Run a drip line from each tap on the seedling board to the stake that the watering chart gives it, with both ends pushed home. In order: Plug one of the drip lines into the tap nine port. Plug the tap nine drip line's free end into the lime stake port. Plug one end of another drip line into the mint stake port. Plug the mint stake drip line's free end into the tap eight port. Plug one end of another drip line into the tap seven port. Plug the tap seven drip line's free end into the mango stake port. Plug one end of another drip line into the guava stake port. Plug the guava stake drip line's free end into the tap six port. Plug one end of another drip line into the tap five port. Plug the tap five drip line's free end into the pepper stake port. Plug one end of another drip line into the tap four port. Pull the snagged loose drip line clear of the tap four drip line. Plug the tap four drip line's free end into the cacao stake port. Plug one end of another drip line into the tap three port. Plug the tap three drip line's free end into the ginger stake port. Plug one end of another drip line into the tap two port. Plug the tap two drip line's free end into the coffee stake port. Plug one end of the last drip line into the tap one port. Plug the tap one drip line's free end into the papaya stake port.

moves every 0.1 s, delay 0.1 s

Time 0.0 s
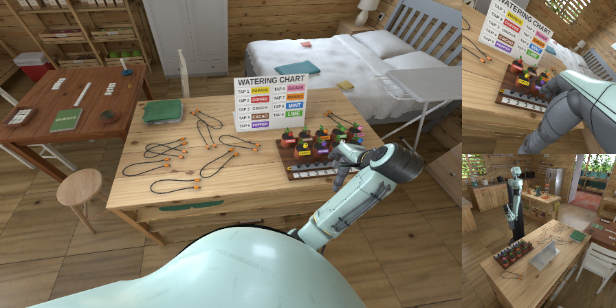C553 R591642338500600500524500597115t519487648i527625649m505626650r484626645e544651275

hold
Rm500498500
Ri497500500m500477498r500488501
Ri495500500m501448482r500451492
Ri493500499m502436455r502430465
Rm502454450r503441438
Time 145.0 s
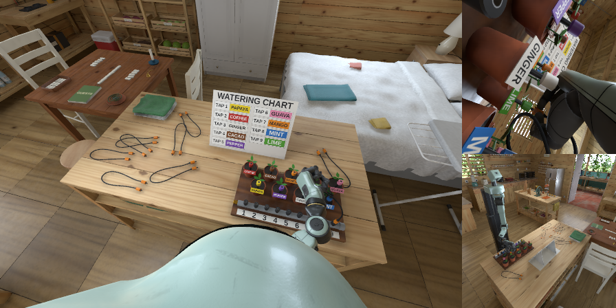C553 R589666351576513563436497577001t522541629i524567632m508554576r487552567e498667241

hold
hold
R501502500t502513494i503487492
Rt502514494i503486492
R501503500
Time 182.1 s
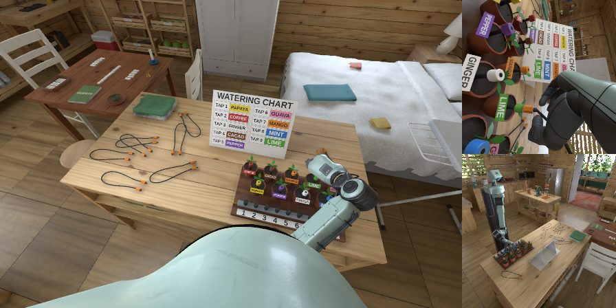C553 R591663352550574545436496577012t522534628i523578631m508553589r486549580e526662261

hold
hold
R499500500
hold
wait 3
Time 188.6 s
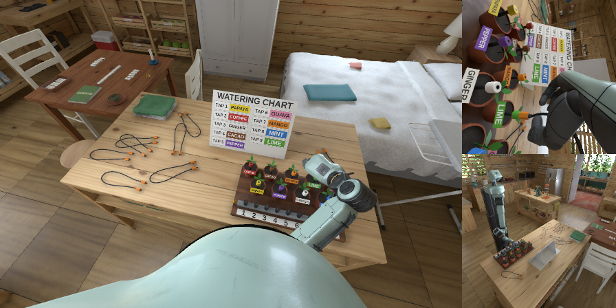C553 R585659350550574545436496577014t522533629i523580630m508553589r486549580e523663260

R480469502t500500499
R482468506
R484467509
R484467509
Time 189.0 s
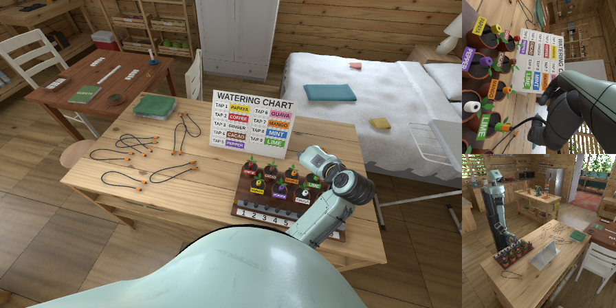C553 R577645350550574545436497577014t522533628i523580630m508553589r486549580e525662263

R486469507t500501500
R488473505
R489477503
R490480501
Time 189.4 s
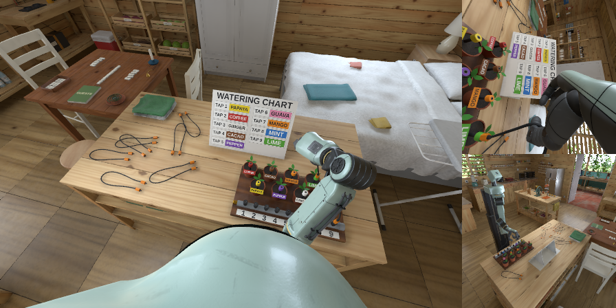C553 R571634354549574545436496577016t524531631i523580630m508553589r486549580e529659270

R491484499t497505496
Rt498503498
hold
hold
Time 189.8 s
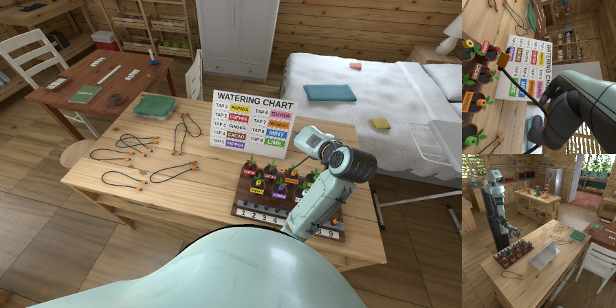C553 R569628355550574545436496577013t522534628i523580630m508553589r486549580e532657274

hold
hold
R499499499
Rt500500501
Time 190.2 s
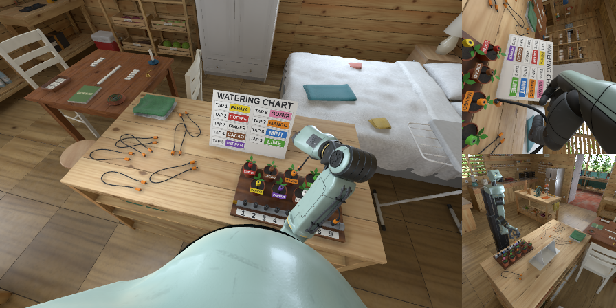C553 R569629355550574545436496577012t522535628i523580630m508553589r486549580e531657274

Rt500499501
hold
hold
hold
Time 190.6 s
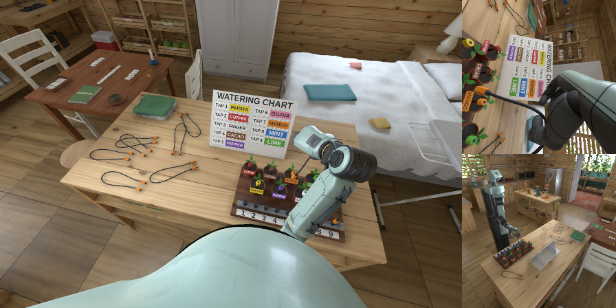C553 R569629354550574545436496577013t522534629i523580630m508553589r486549580e531657274

hold
hold
hold
Rt500499500
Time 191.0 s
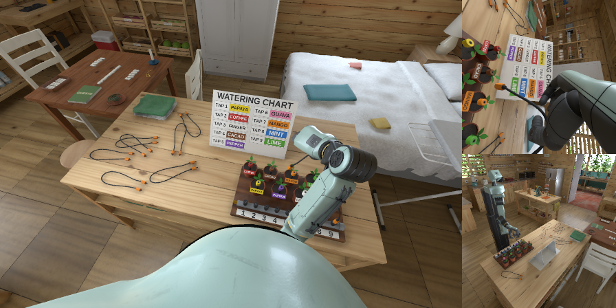C553 R569629354550574545436496577013t522534629i523580630m508553589r486549580e531657274

hold
hold
hold
hold
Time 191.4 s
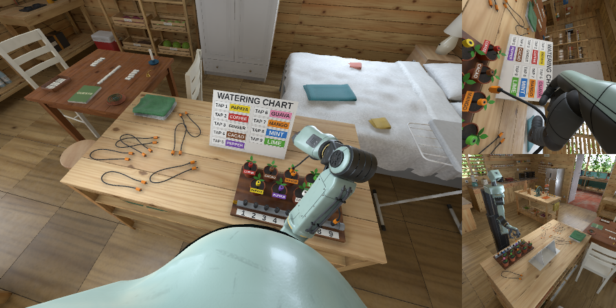C553 R569629354550574545436496577014t522533629i523580630m508553589r486549580e531657274

Rt501501500
hold
hold
hold
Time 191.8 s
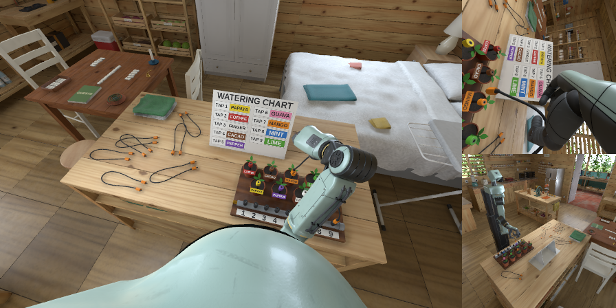C553 R569629354550574545436496577014t523533629i523580630m508553589r486549580e531657274

R500502499
R500509499t499500500e500509500
R500518500e500518501
R500524501e499523499
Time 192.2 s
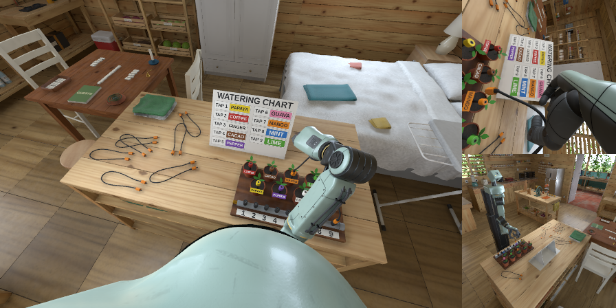C553 R569629354550574545436496577014t523533629i523580630m508553589r486549580e531658274

R500525501e497522498
R499523500e498521498
R499519499e500520500
R500518499e501520501
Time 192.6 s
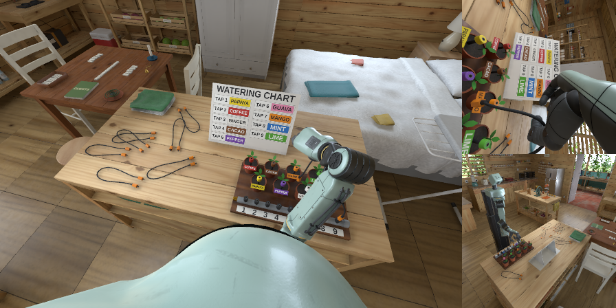C553 R569631354550574545436496577014t522533629i523580630m508553589r486549580e530658273

R500517500e502519502
R500512500e504516504
R500505500
hold
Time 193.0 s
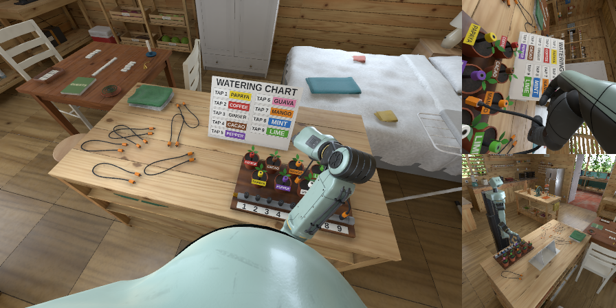C553 R569629354550574545436496577014t522533629i523580630m508553589r486549580e531657274

hold
hold
hold
hold
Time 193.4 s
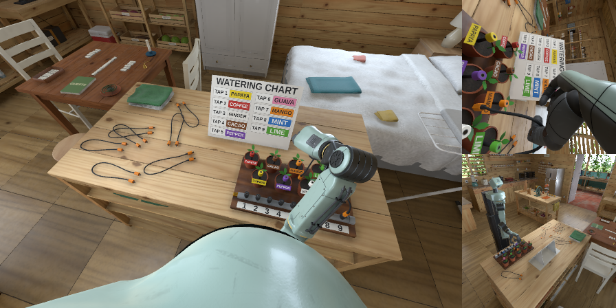C553 R569629354550574545436496577014t522533629i523580630m508553589r486549580e531657274

hold
hold
hold
hold
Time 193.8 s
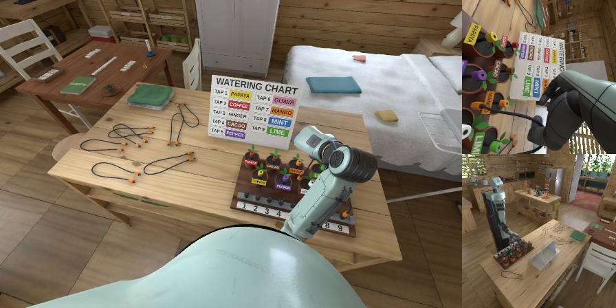C553 R569629354550574545436496577014t522533629i523580630m508553589r486549580e531657274

hold
hold
hold
hold
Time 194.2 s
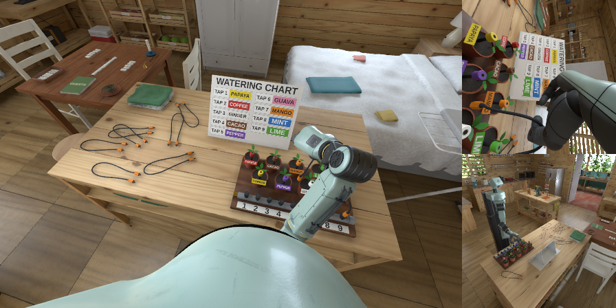C553 R569629354550574545436496577014t522533629i523580630m508553589r486549580e531657274

hold
hold
hold
hold
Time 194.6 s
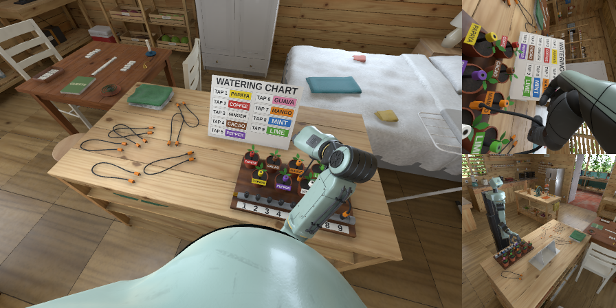C553 R569629354550574545436496577014t522533629i523580630m508553589r486549580e531657274

hold
hold
hold
hold
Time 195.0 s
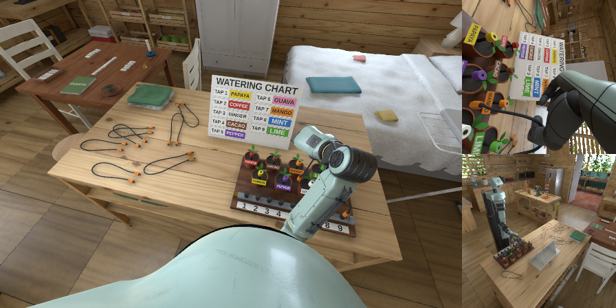C553 R569629354550574545436496577014t522533629i523580630m508553589r486549580e531657274

hold
hold
R500498501500501500500t500503500i500497500
R501497501500503501500t500506500i501494500
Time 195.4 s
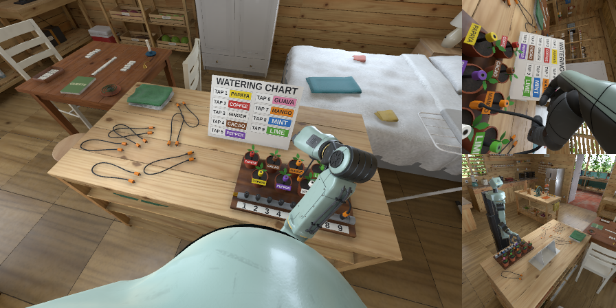C553 R569629354550574545436496577014t522533629i523580630m508553589r486549580e531657274

R502496502500504503500t500509500i501491500
R503495503501506504500t500508500i501495500
R504493503501508504500i500495500
R504492504501509505500t500495499i500499499
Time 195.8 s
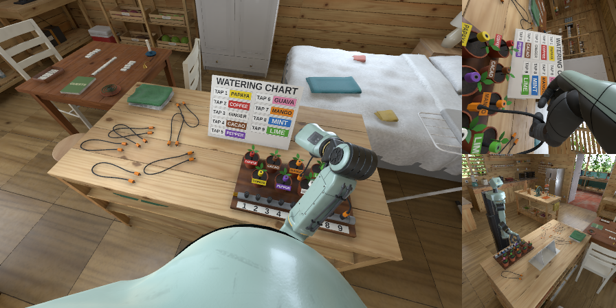C553 R570627355550576542441494581001t522541629i524572631m508553589r486549580e532656275

R504492504501509505500t500497499i500496499m500500496r500500497
R504492504502509505500t500499500i500499500m499500500r500499500
R505492504502509505500t500503500i500499501m500500501r500500501
R505492503502509505500t500501500
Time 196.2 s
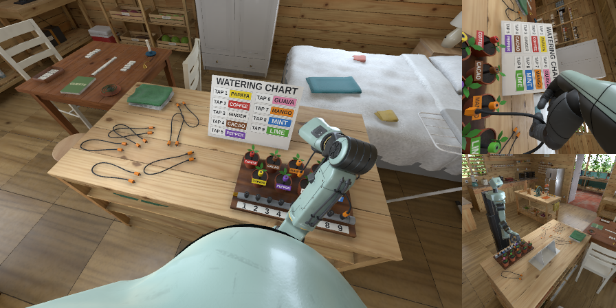C553 R572624357549579537454488588002t522540628i525568630m508553587r486548578e533655278

R504492503502509505500t500503499i500497499m500500499r500500499
R504492503502509505500t500501500i500499500m500500501r501500500
R504493503502509506500i500499500m500500501r501500500
R505494504502509506500t500503499i500498499m500500499r500500499
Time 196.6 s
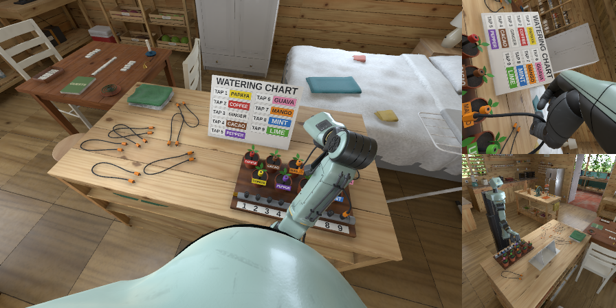C553 R574620358547582532468482593000t523542628i525567630m508553588r487548579e535653281

R505495504502509506500t500502500i500501500m500500501r499500500
R505495505502508506500t500502500m500500501
R505497506501508506500r500500501
R506499506501509506500t499501501
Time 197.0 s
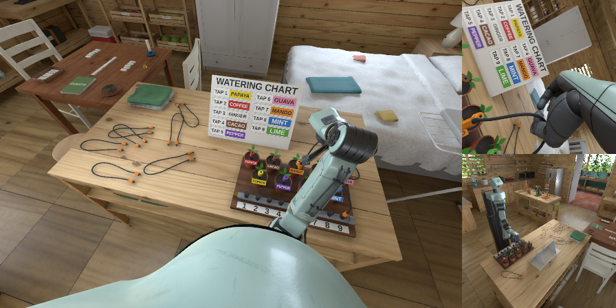C553 R576618359543586529483477596000t523544628i525568630m508552590r486548579e536651284

R506500506501509506500
R505500507501508506500
R505500507500508507500
R506501506500508507500
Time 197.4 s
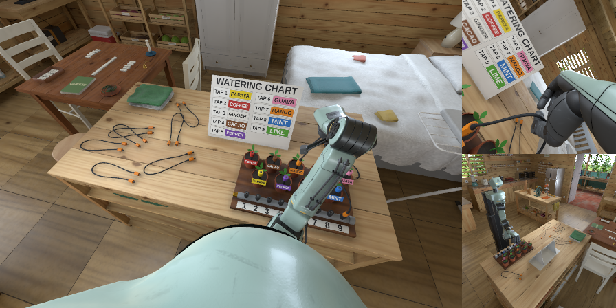C553 R579618362537589525498474597000t522545629i525568631m508553590r487548580e537650287

R506501507501508506500
R505500507501509506500t500500499
R505500507501509506500
R505501507501508506500
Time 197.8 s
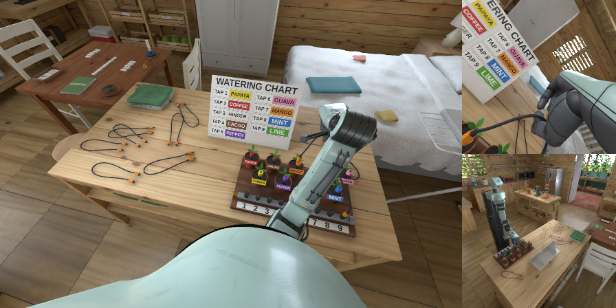C553 R581619365531593521513474596000t522545629i525568631m508553590r487548580e538648290

R506501507501508506500
R506500507501509506500t501500500
R505500507501509506500
R505501507501509506500
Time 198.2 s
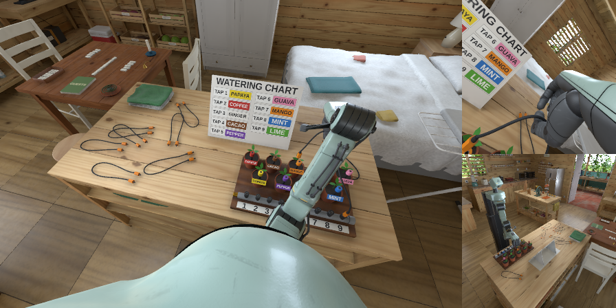C553 R584619368524595518528475593000t522544629i525568631m508553590r487548580e538646292

R505501507501509505500
R506501507501509505500
R506501507501509505500
R506501506501509505500
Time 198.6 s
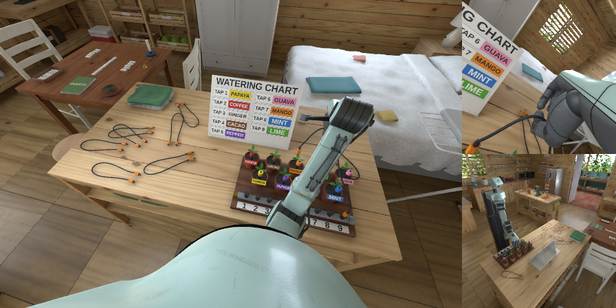C553 R586620371517597517543477587000t522544629i525568631m508553590r487548580e539644295

R505502506502509505500
R504503506502509505500
R505503506501510505500
R505504505501510505500
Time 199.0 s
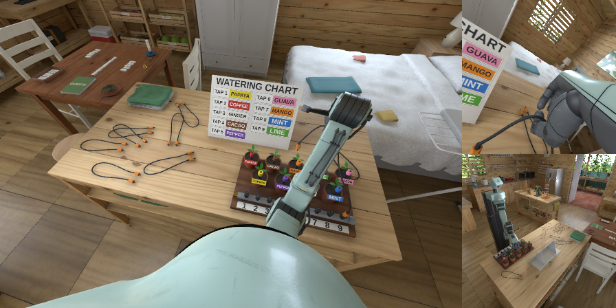C553 R588621373512598517557479580000t522544629i525568631m508553590r487548580e539643297

R505505505501509505500
R505506505501509505500
R505506505501510504500
R504506505501510504500
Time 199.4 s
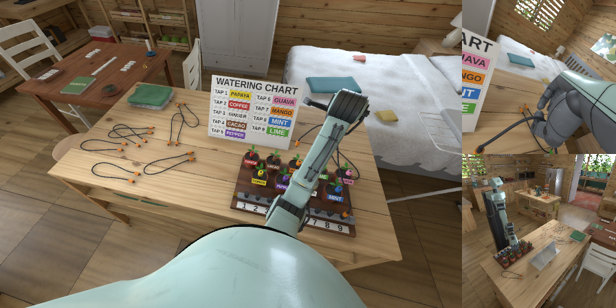C553 R591624376506598517569484570000t522544629i525568631m508553590r487548580e539641298

R503506505501509504500t499500500
R504506505501510504500
R504506505501510504500
R504505505501510504500
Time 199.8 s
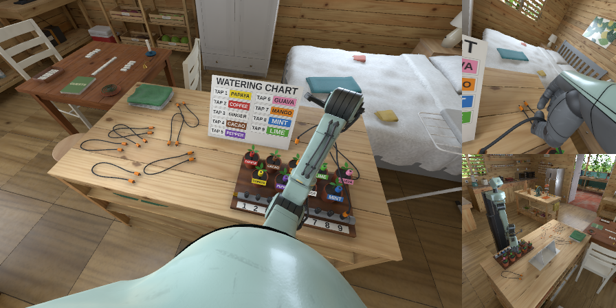C553 R592627378502598518580487558000t522544629i525568631m508553590r487548580e538641300

R504506505500510504500t501500500
R504506505500510503500
R504506505501510503500
R504506504501510503500
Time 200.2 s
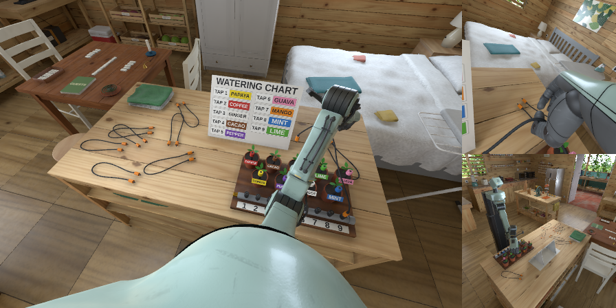C553 R594629380499598519589492545000t522544629i525568631m508553590r487548580e537639302

R504507504501510503500t501500500
R503506505501510502500
R503505505501509502500
R502504504501508501500
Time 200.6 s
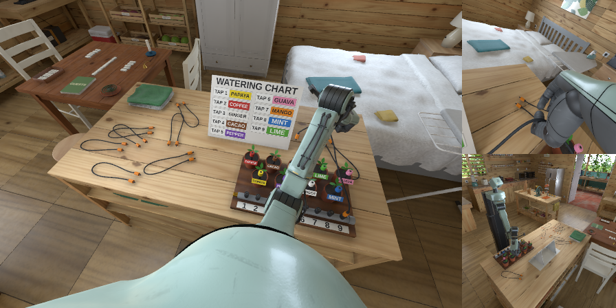C553 R596632382497598521595496531000t522544629i525568631m508553590r487548580e537639303

R502503503500506501500t501500500
R501502502500504501500
R501501501
hold
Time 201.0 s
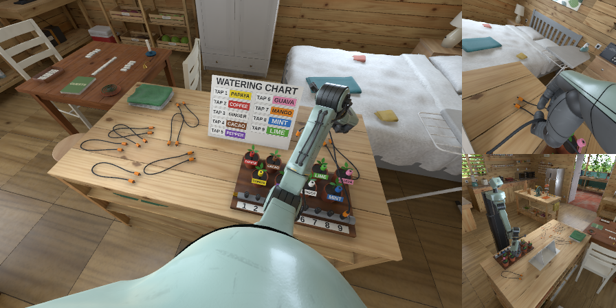C553 R597634383497597523598497522000t522544629i525568631m508553590r487548580e536638305

hold
hold
hold
Rt501501500
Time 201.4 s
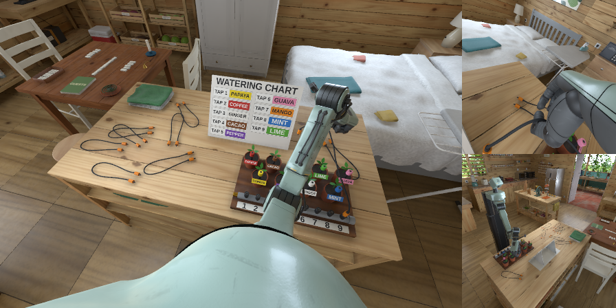C553 R597634383498597523598497522000t522544629i525568631m508553590r487548580e536638305

R500501501
hold
hold
hold
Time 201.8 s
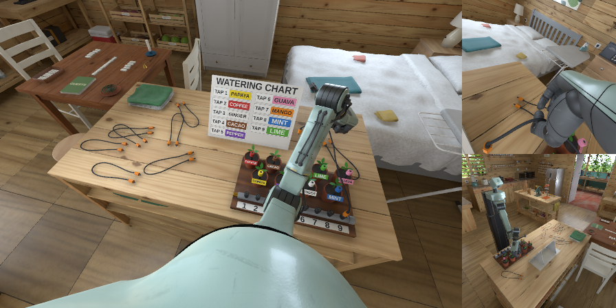C553 R597634383498597523598497522000t522545629i525568631m508553590r487548580e536638305

hold
hold
hold
Rt501500499
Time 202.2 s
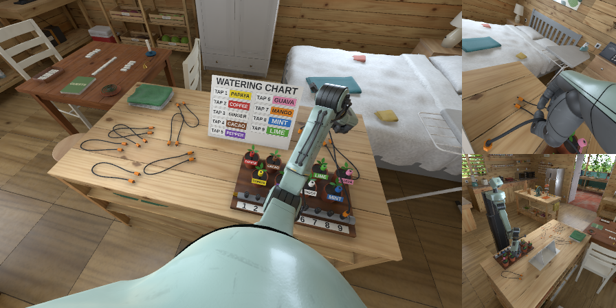C553 R597634383498597523598497522000t522545629i525568631m508553590r487548580e536638305

hold
R501501500
R503503500t500499500
R505507500
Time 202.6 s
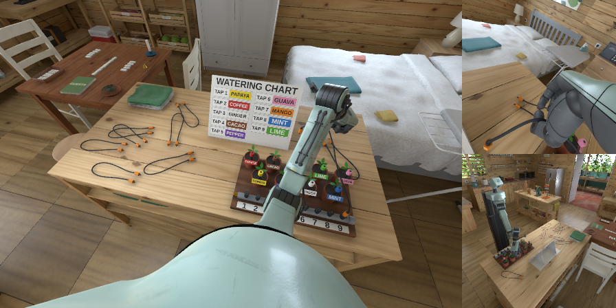C553 R597634383498597523598497522000t523544628i525568631m508553590r487548580e536638305

R507510500
R509513499
R511516498
R513517497t500500501
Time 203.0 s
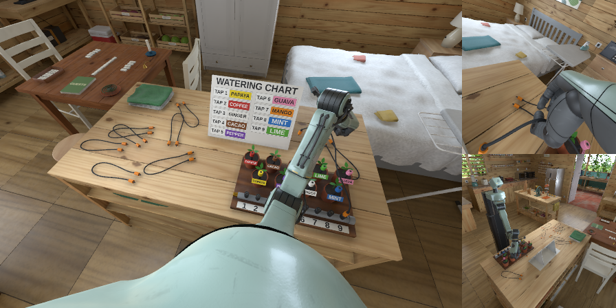C553 R600639383497597523598498522000t523544628i525568631m508553590r487548580e537639303

R514517496
R513517497t500501501
R513518498
R513518497
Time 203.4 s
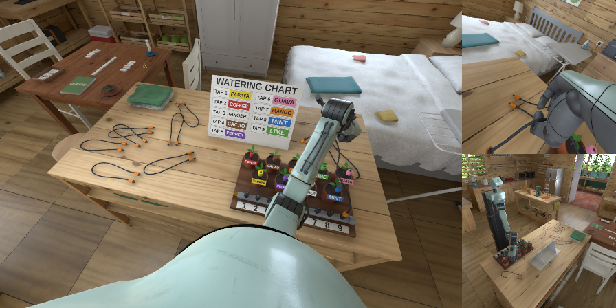C553 R606646382497597522598498522000t522544629i525568631m508553590r487548580e538641300

R512518497
R511519498t500500499
R510520498
R507520498
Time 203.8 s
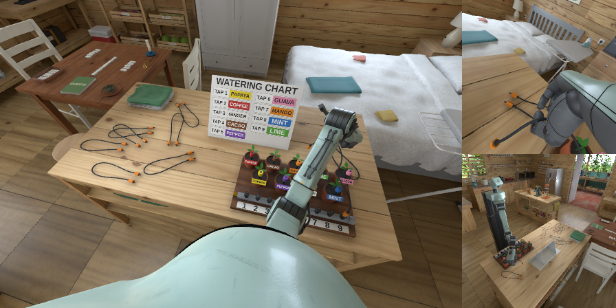C553 R612655381497597522598498522000t523544629i525568631m508553590r487548580e539643297

R505520497
R505519494
R507519490
R508516489
